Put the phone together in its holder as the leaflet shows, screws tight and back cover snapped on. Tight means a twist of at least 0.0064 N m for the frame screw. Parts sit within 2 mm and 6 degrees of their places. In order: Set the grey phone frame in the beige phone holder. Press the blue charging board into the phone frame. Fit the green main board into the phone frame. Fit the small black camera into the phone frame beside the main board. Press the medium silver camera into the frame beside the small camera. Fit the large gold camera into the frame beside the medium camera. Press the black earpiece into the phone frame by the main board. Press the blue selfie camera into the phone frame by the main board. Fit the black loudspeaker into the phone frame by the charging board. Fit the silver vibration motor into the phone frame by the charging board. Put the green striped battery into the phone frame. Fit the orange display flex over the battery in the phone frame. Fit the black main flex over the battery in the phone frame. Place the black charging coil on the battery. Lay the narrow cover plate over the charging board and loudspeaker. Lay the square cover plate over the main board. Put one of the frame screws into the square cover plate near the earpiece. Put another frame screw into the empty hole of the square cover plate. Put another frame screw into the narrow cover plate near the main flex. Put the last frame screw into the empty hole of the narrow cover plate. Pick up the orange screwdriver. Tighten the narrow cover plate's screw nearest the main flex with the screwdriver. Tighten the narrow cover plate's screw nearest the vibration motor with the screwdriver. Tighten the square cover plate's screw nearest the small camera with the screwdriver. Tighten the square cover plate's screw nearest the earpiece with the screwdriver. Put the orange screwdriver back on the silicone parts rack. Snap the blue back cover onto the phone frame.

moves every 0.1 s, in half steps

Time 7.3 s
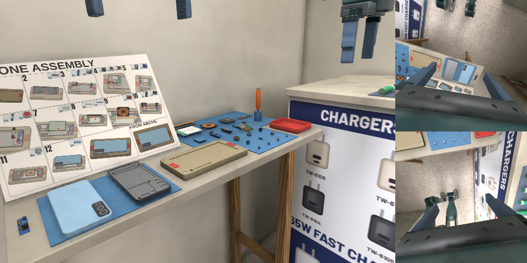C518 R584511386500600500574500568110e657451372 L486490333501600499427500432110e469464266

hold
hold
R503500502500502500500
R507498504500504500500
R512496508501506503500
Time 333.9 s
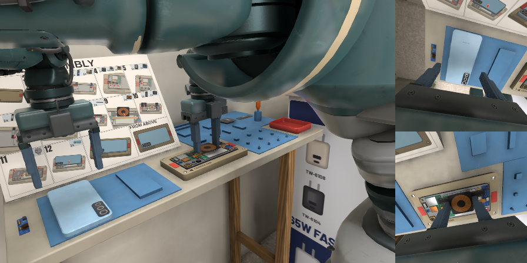C518 R503561401500600500579500562051e566505444 L440552355498600501579500561092e437491279

hold
hold
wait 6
R500502497
R498504499
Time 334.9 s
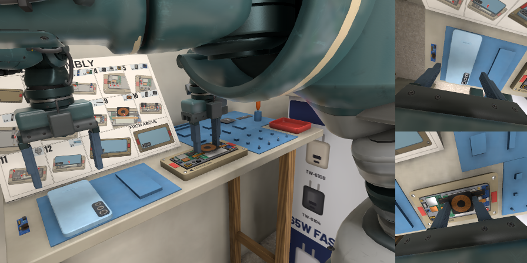C518 R503561401500600501579500562051e566505444 L440552355498600501579500561092e437491279

R500504500500502500500
R500502500
hold
R498502499
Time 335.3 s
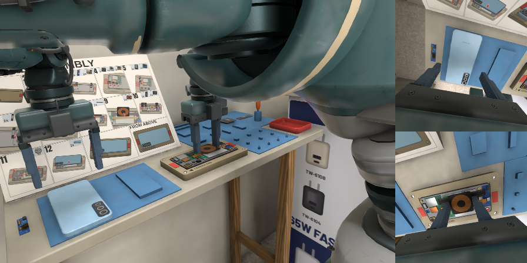C518 R503562401500600501579500561051e566506444 L440552355498600501579500561092e437491279

hold
R500502500
hold
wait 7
R500500500500500500514
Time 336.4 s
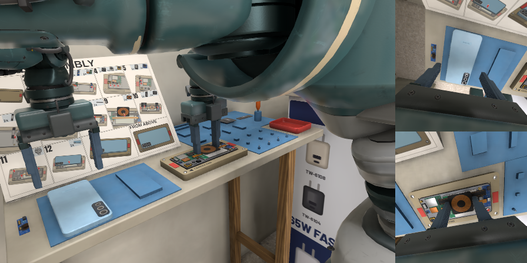C518 R503562401500600501579500561051e566506444 L440552355498600501579500561092e437491279

R500500500500500500505
hold
hold
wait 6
R500498500
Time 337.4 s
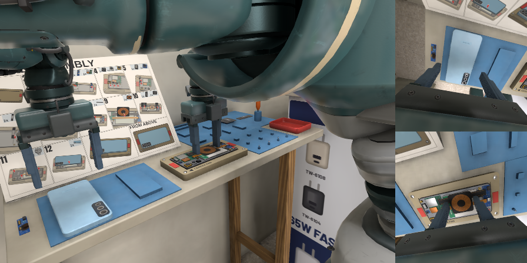C518 R503562401500600501579500561056e566506444 L440552355498600501579500561092e437491279

R500496500
R500496500
R502496501
R502496501
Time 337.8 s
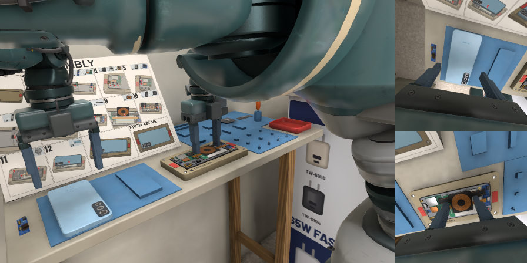C518 R503562401500600501579500561056e566505444 L440552355498600501579500561092e437491279

R500496500
R500496500
hold
hold
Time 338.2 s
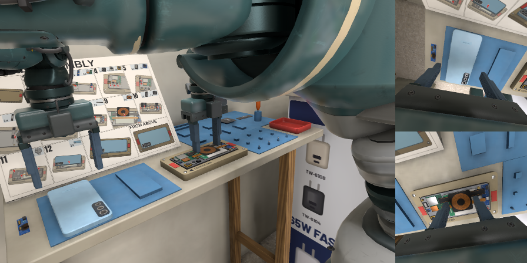C518 R503561401500600501579500561056e566505444 L440552355498600501579500561092e437491279

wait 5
R500502500500500500460
hold
R500502500
hold
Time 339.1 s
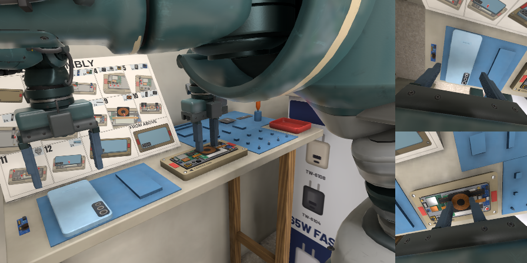C518 R503561401500600501579500561037e566505444 L440552355498600501579500561092e437491279

R499502502
R499504502
hold
R500502500
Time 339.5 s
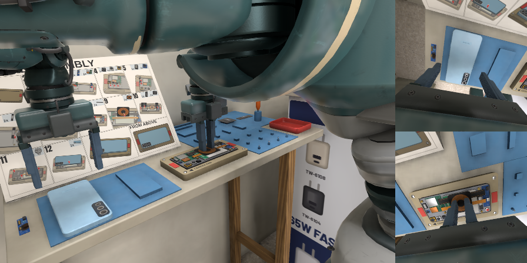C518 R503562401500600501579500561016e566505444 L440552355498600501579500561092e437491279

R500502500
hold
R500502497
R500502497
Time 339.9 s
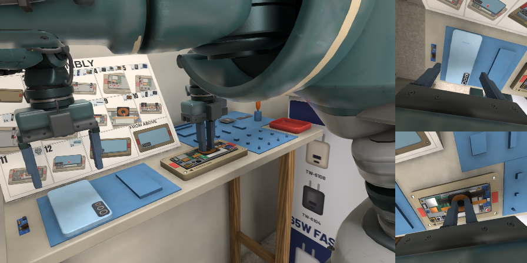C518 R503562401500600501579500561016e566506444 L440552355498600501579500561092e437491279

hold
R500502500
R500504500
hold
R500506500
hold
hold
R500508500
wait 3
R500510500
R500512500
hold
R500500500
hold
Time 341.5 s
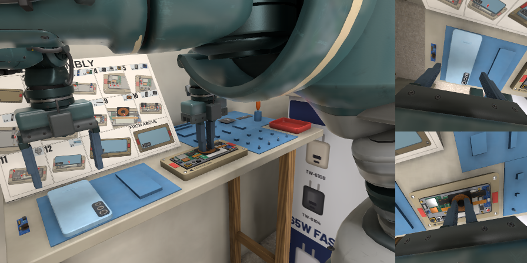C518 R503562401500600501579500561016e566506444 L440552354498600501579501561092e437491279

hold
hold
hold
hold
R501492498500500500505
